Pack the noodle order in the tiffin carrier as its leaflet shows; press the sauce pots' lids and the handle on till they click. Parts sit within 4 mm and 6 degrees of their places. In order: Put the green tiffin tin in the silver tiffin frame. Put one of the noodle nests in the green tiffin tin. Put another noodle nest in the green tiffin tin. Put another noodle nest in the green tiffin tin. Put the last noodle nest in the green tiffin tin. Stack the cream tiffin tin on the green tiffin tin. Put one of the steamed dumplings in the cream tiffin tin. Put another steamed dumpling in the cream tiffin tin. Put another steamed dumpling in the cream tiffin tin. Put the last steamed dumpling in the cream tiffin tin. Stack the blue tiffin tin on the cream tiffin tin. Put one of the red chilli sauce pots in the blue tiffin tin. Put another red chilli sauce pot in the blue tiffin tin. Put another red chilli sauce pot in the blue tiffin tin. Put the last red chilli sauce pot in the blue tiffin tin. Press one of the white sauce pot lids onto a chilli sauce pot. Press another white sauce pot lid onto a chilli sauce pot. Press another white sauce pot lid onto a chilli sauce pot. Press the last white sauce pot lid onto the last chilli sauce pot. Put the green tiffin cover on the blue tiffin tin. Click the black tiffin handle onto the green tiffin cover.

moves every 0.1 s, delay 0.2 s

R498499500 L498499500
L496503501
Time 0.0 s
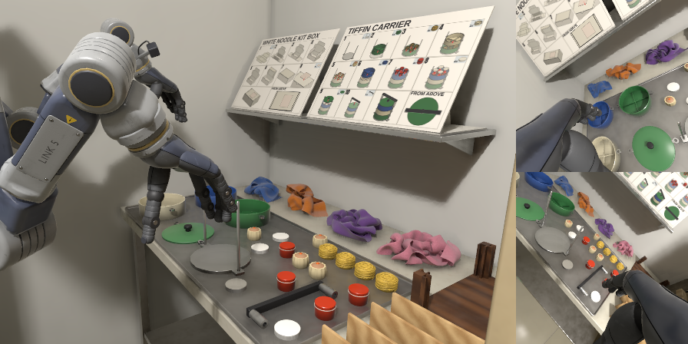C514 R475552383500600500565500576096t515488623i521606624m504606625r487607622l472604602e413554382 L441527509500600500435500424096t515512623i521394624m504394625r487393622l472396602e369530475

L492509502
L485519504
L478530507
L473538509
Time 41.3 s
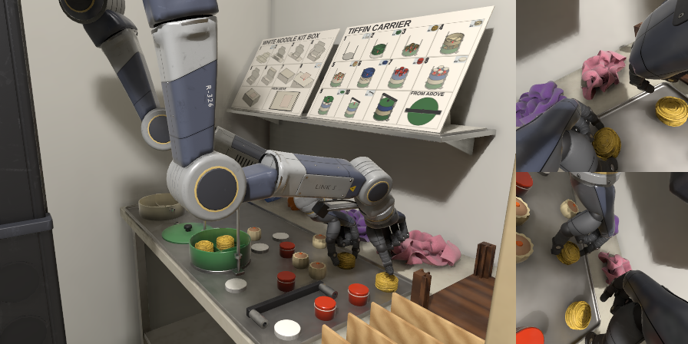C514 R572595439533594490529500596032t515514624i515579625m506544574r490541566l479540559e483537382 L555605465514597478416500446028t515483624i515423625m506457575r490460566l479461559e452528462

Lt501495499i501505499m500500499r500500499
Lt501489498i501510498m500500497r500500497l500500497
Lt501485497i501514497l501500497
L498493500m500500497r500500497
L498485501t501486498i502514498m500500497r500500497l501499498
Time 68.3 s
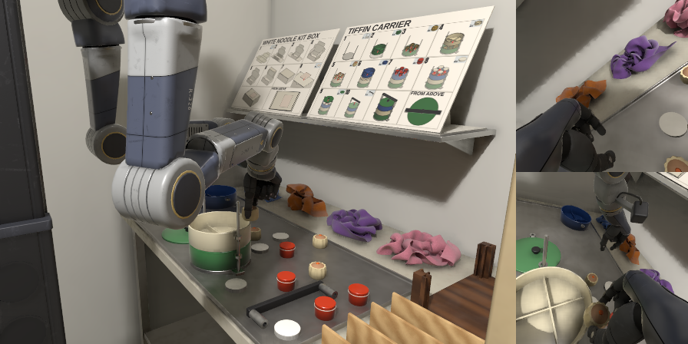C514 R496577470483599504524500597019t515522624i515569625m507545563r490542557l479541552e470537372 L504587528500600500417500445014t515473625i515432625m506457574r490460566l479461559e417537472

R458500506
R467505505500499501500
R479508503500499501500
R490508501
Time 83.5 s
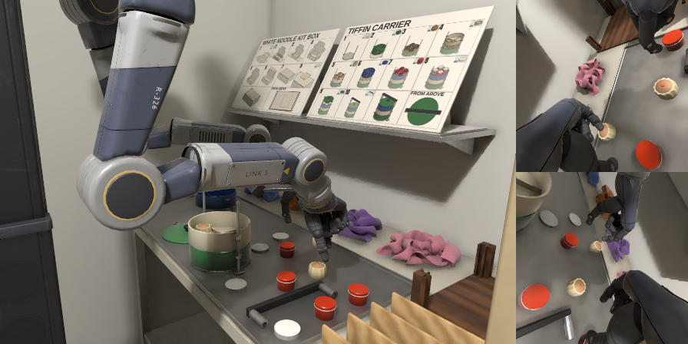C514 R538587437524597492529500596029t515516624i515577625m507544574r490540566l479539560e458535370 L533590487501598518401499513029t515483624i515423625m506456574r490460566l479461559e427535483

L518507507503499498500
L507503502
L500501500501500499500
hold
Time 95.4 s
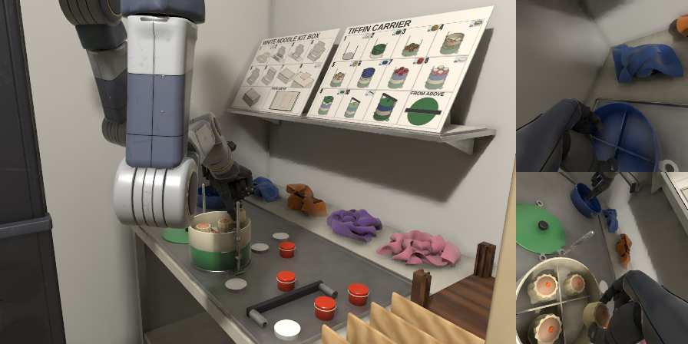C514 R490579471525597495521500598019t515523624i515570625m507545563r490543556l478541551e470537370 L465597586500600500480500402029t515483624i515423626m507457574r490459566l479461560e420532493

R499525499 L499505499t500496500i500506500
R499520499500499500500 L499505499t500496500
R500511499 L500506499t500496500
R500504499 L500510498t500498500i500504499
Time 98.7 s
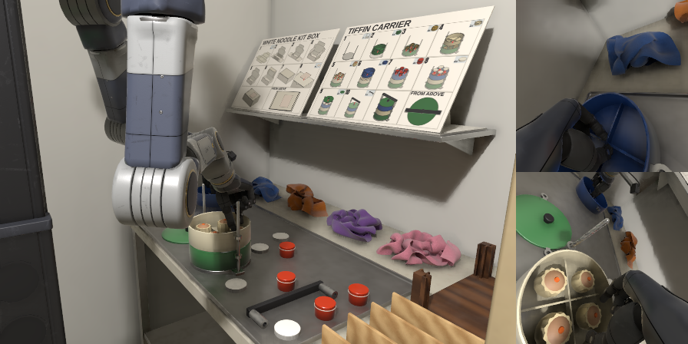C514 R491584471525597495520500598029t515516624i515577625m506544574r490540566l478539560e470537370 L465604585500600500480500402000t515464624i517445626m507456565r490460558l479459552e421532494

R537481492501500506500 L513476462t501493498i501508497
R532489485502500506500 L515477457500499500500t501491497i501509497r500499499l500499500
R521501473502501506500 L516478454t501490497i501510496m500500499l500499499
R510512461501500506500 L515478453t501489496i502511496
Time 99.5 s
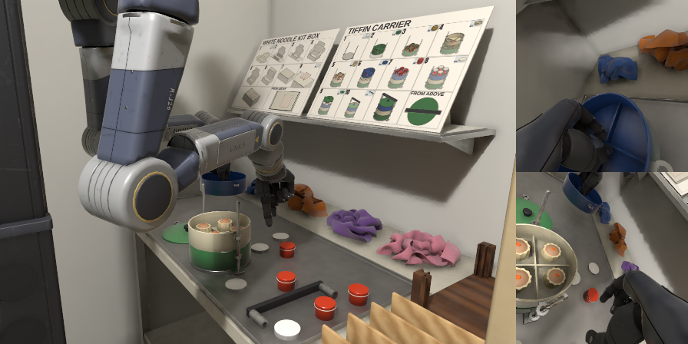C514 R510577455508600498520500598029t515516624i515577625m506544574r490540566l478539560e460535366 L476584553500600501481501402000t515464624i516444626m507455563r490457557l478458551e415537470

R501515470501500504500 L516478454
R500509482500500502500 L516479454
R499504491 L516479453
R499501497 L516478453500500500500
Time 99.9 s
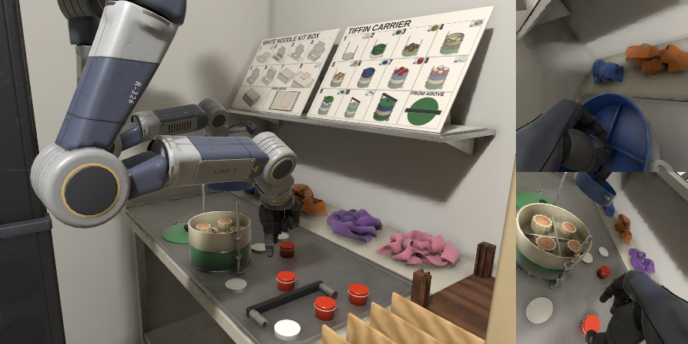C514 R510586438501600500520499598029t515516624i515577625m506544574r490540566l478539560e449531362 L482574533500600501482501402000t515464624i516444626m507456563r490457556l478458551e412537464

L515479454
L512480454500499500500t502489497m500499499
L506482453
L499484453
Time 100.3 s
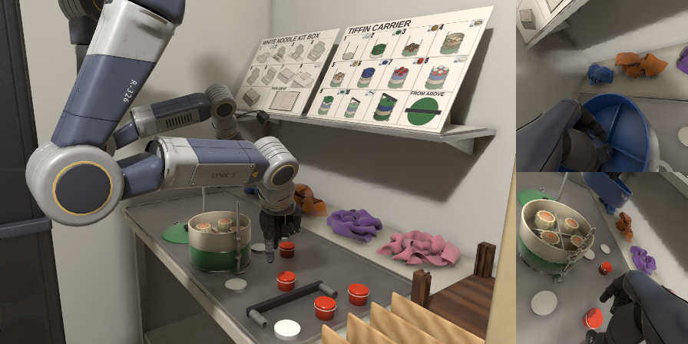C514 R510587436500600500520500598029t515516624i515577625m506544574r490540566l478539560e448531362 L489565512500600502482502402000t515464624i516445626m507456563r490457556l478458551e411537465

L490487453
L482491453
L479495456
L480500462500499501500
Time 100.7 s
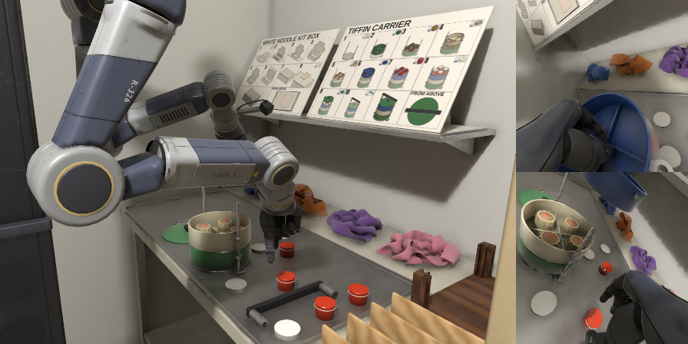C514 R510587436500600500520500598029t515516624i515577625m506544574r490540566l478539560e448531362 L489558492501600502484502401000t515464624i516445626m507455562r490457556l478458551e411537467

L485508471e487498490
L490516481e485497487
L495520490e486497489
L498520496e489498491
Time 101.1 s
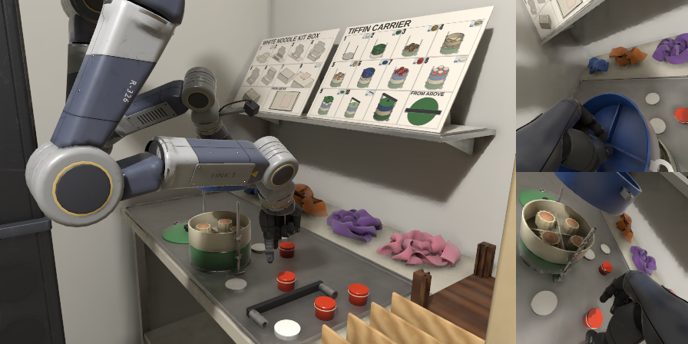C514 R510587436500600500520500598029t515516624i515577625m506544574r490540566l478539560e448531362 L480559474500600502485502401000t515464624i516445626m507455562r490457556l478458551e403536462

L499515499e492499494
L499509500e495499497
Le497499499
hold
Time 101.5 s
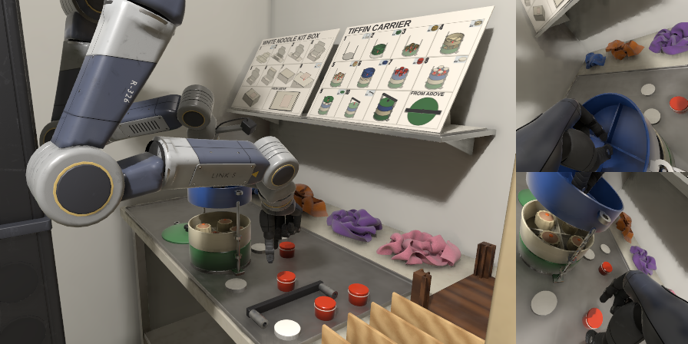C514 R510587436500600500520500598029t515516624i515577625m506544574r490540566l478539560e448531362 L480567473500600502484502401000t515464624i516445626m507455562r490457556l478458551e400535459

hold
hold
hold
R499499500
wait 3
R499500500 L498502500500500499500
L498504500
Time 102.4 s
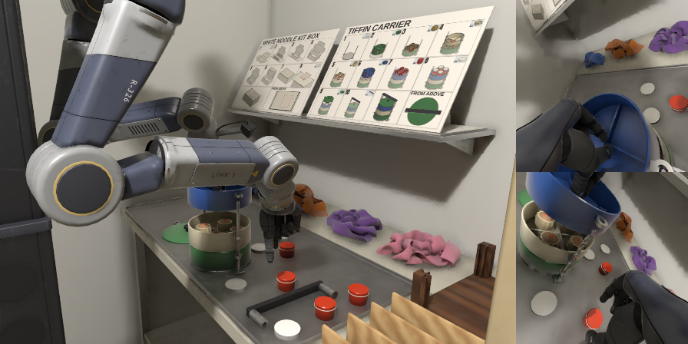C514 R510587436500600500520500598029t515516624i515577625m506544574r490540566l478539560e448530362 L480568473500600502484502401000t515464624i516445626m507455562r490457556l478458551e400535459

L498505500
L499506500
L499506500
L499504500
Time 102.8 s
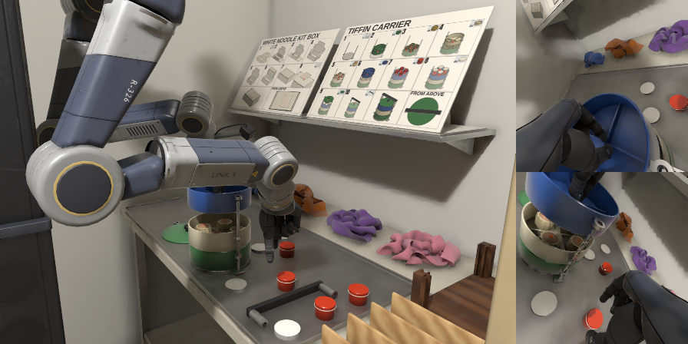C514 R510587436500600500520500598029t515516624i515577625m506544574r490540566l478539560e448531362 L479570473500600502484502401000t515464624i516445626m507455562r490457556l478458551e398534457

L499502499
L499500499501500499500
hold
L500499500500500500500
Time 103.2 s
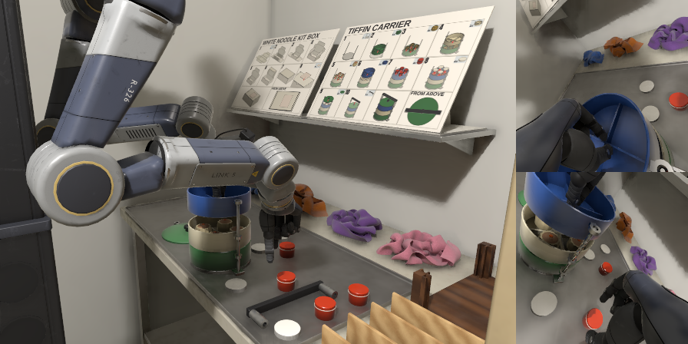C514 R510587436500600500520500598029t515516624i515577625m506544574r490540566l478539560e448531362 L479572473500600502484502401000t515464624i516445626m507455562r490457556l478458551e398534457

hold
hold
L499503500
L499508500
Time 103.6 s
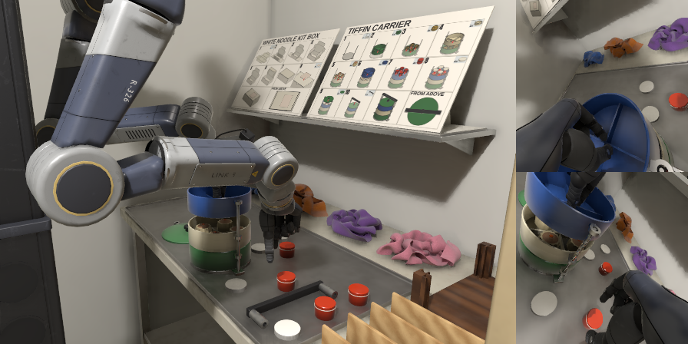C514 R510587436500600500520500598029t515516624i515577625m506544574r490540566l478539560e448531362 L479572473501600502484502401000t515464624i516445626m507455562r490457556l478458551e398534457

L499515499
L499520499
L499515500
L499508500
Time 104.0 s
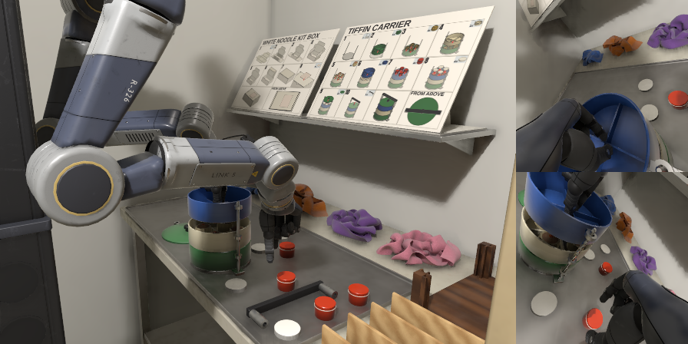C514 R510587436500600500520500598029t515516624i515577625m506544574r490540566l478539560e448531362 L480576473501600502484502401000t515464624i516445626m507455562r490457556l478458551e397534456

hold
hold
hold
L499500500t501494498i501506498
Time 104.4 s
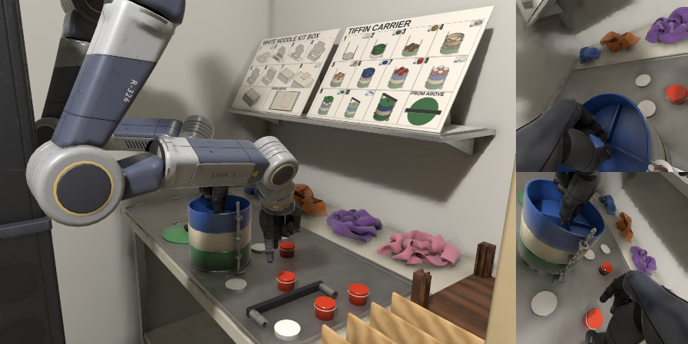C514 R510587436500600500520500598029t515516624i515577625m506544574r490540566l478539560e448531362 L480581473501600502484502401000t515464624i516445626m507455562r490457556l478458551e396534456

Lt500501500i500501500
Lt500502500i500498500
L499500499t500502500i500497500
Lt500503500i499496500
Lt500508500i499491500m500500502r500501502l500501501
Lt500507500i499490499m500503504r500501504l501502505
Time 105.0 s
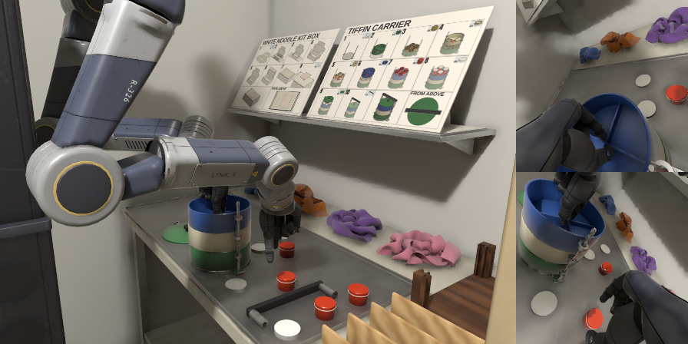C514 R510587436500600500520500598029t515516624i515577625m506544574r490540566l478539560e448530362 L480581473501600502484502401003t515467624i516442626m507455562r490457556l478458551e396534456

Lt500504500i500493499m499502508r500501503l500501503
Lm499501504r500501506l501502503
Lm500500503l501502503
Li500501500m500500502r500501505
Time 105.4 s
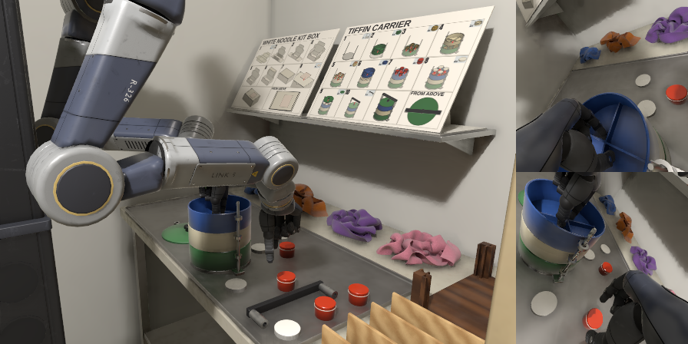C514 R510587436500600500520500598029t515516624i515577625m506544574r490540566l478539560e448531362 L479581473501600502484502401013t515473624i515433625m507457567r490459560l478460555e396534456

Lr500500502
Lm500500502r500500501l500500501
Lm500500502r500500501
L499497501m500500502l500499501
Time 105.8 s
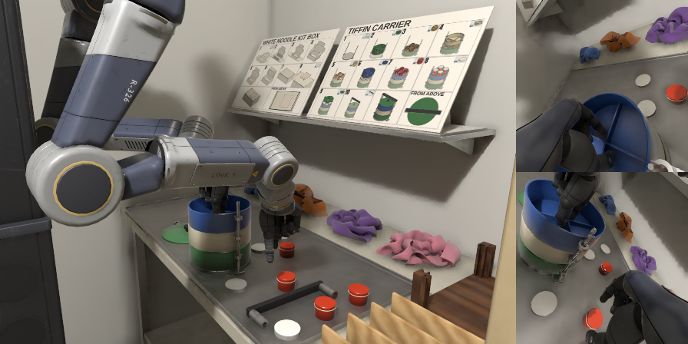C514 R510587436500600500520500598029t515516624i515577625m506544574r490540566l478539560e448531362 L479581473501600502484502401014t515474624i515432625m506457571r490460565l479462558e396534456

L498492501m500500502
L494484503l500499501
L489474508m500499502
L484468513
L479465516
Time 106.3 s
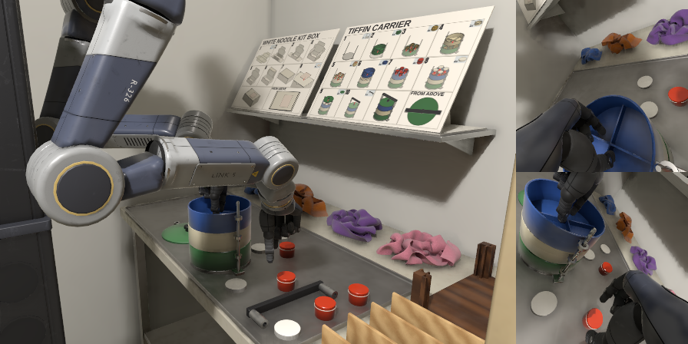C514 R510587436500600500520500598029t515516624i515577625m506544574r490540566l478539560e448531362 L478576474501600502484502401013t515474624i516432625m506457573r490460566l478461559e394533454

L475467518
L472472521
L470480523
L469489523501500500500
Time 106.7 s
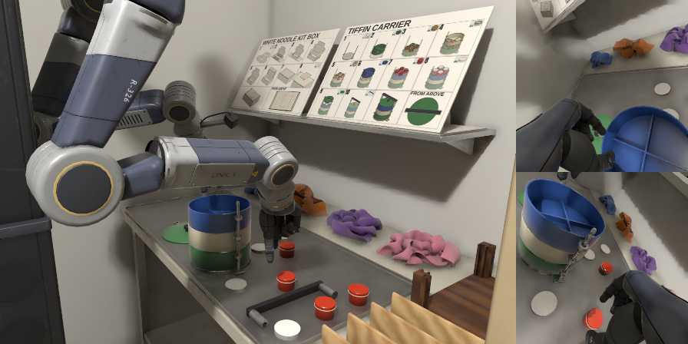C514 R510587436500600500520500598029t515516624i515577625m506544574r490540566l478539560e448531362 L468561482501600502484502401014t515474624i516433625m506456574r490460566l478461559e385528448

L474495520
L482498514
L490499507
L496500502
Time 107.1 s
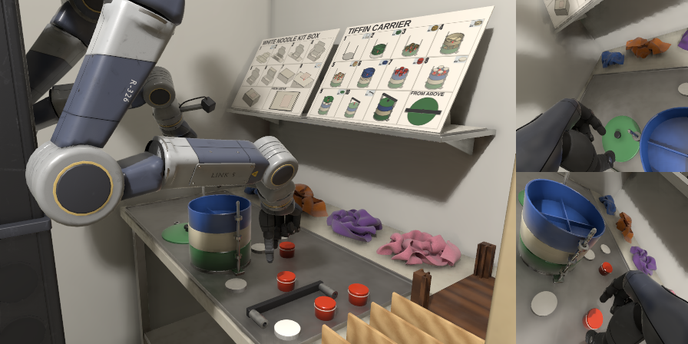C514 R510587436500600500520500598029t515516624i515577625m506544574r490540566l478539560e448531362 L457557491501600502484502401014t515474624i516433625m506456574r490460566l478461559e377522443

hold
L500500500
hold
R502498499
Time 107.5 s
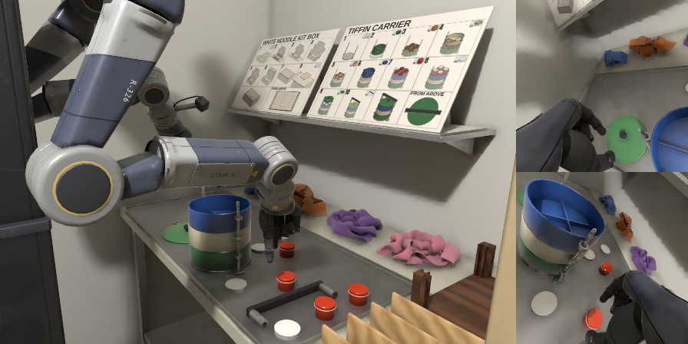C514 R510587436500600500520500598029t515516624i515577625m506544574r490540566l478539560e448531362 L454557493501600503484503401014t515474624i516433625m506456574r490460566l478461559e375520441

R506495499
R515491498
R525486497
R531482496
